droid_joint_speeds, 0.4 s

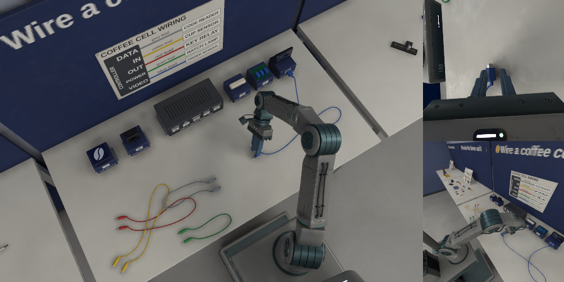R joints 37 48 27 92 -2 80 -97, 479 -90 27, -50 41 -76, 85 5 -53, 23. Torso joints 432. Base. Camera 120 313 1441, 32 -17 -93, -49 -87 -1

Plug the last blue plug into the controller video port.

[0.03, -0.04, 0.00, 0.09, 0.00, -0.05, -0.02, 0.79, 0.000, 0.000, 0.000, 0.000]
